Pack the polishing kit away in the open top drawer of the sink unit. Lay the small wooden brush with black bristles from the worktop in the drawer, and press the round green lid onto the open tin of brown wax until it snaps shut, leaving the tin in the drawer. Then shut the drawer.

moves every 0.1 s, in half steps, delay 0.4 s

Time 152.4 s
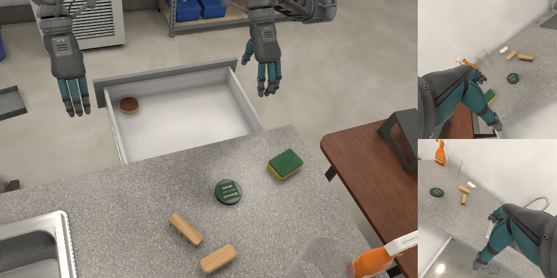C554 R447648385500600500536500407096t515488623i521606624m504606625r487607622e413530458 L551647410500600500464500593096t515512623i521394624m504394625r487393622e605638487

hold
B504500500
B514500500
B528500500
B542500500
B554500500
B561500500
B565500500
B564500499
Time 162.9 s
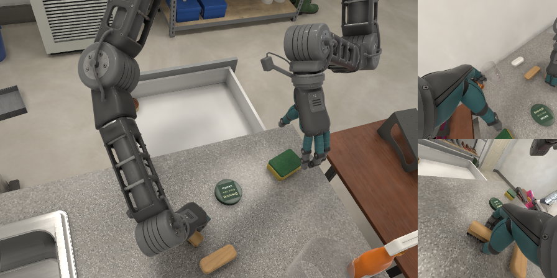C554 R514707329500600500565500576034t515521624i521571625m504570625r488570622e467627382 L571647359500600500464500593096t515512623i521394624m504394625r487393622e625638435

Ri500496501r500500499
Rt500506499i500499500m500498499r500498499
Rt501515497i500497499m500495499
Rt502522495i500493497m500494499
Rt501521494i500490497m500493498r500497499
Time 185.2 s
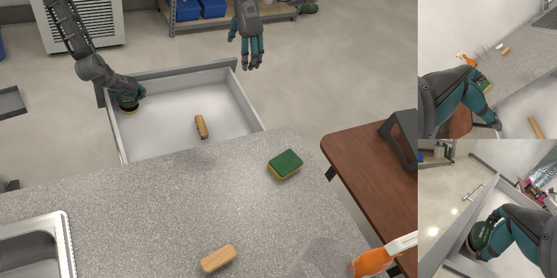C554 R457739464500600505593499536074t516503624i523593626m507592625r490543555e401625497 L542647433500600500464500593096t515512623i521394624m504394625r487393622e596638510

hold
R500500500501500501500
hold
hold
hold
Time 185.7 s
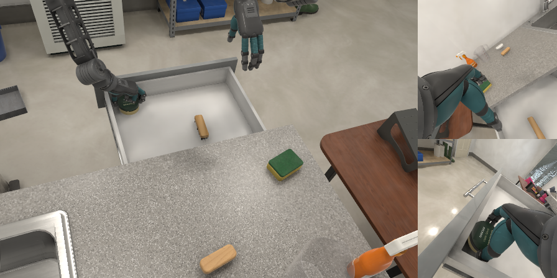C554 R456742464499600505593499536074t515504624i524593625m507592625r490543555e403627498 L542647433500600500464500593096t515512623i521394624m504394625r487393622e596638510

hold
hold
R500500497
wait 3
R501502501t501514500i499493501
R503502500499500499500
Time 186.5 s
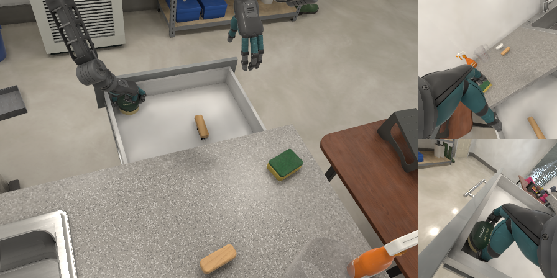C554 R456742464499600505593499536074t515504624i524593625m507592625r490543555e403627497 L542647433500600500464500593096t515512623i521394624m504394625r487393622e596638510

R504502501
R503502500
R501504501
hold
hold
hold
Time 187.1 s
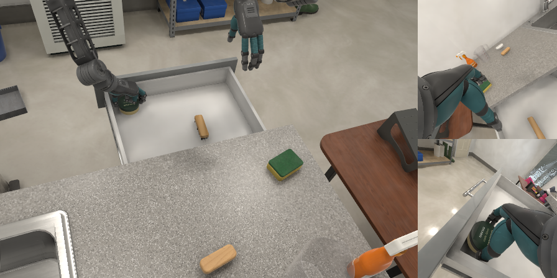C554 R457742464499600505593499536074t515504624i523593626m507592625r490543555e403628497 L542647433500600500464500593096t515512623i521394624m504394625r487393622e596638510

R500502500
R499504499
R499506499
R500506500
hold
R500504500
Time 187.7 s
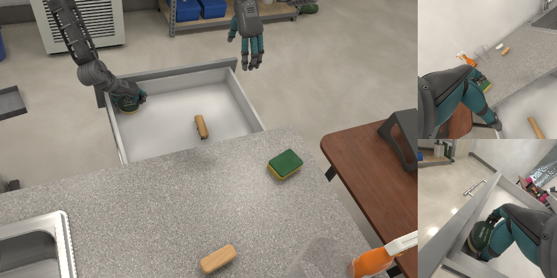C554 R457743464499600505593499536074t515504624i523593626m507592625r490543555e404628497 L542647433500600500464500593096t515512623i521394624m504394625r487393622e596638510

R499504499
R500506500501500501500
R500506500
R500506500
hold
